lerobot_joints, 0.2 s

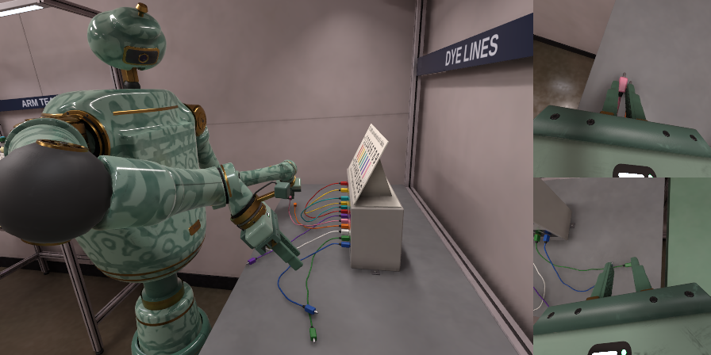R joints 94 46 -111 131 59 -78 108, 443 -137 206, 59 17 -79, 26 -97 -1, 30. L joints -3 31 18 96 31 -113 116, 308 614 56, -6 62 -78, 100 9 0, 13. Torso joints 436. Base. Camera 531 -637 528, -25 93 -28, 97 23 -8
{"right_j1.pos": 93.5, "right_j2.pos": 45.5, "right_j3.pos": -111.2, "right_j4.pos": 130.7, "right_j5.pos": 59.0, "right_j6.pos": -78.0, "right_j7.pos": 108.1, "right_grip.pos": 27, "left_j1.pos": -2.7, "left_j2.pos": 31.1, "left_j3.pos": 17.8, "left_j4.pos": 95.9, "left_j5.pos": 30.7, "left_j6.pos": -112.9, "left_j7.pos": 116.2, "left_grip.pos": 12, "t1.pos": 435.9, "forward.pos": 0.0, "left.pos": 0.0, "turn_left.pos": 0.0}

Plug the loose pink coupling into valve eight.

{"right_j1.pos": 93.6, "right_j2.pos": 45.5, "right_j3.pos": -111.2, "right_j4.pos": 130.7, "right_j5.pos": 59.1, "right_j6.pos": -78.1, "right_j7.pos": 108.1, "right_grip.pos": 27, "left_j1.pos": -7.2, "left_j2.pos": 30.4, "left_j3.pos": 16.1, "left_j4.pos": 106.6, "left_j5.pos": 33.3, "left_j6.pos": -115.4, "left_j7.pos": 113.3, "left_grip.pos": 0, "t1.pos": 435.6, "forward.pos": 0.0, "left.pos": -0.1, "turn_left.pos": 0.0}
